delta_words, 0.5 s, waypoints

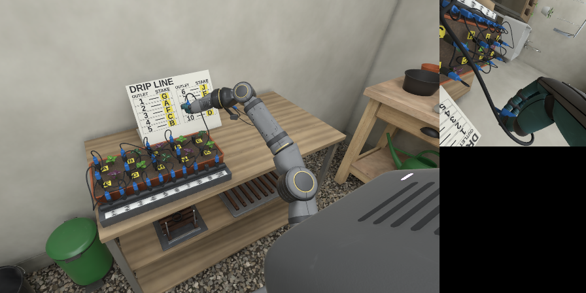R -110 409 734, -57 37 73, -79 0 -62, 8, tips 13 28 104, 17 48 106, 3 48 106. Base. Camera 1544, 0 63 78, 100 0 0

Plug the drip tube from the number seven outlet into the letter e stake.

R up 1 tipaway 0 close 8t502517494i499487495m500494497 B550481500
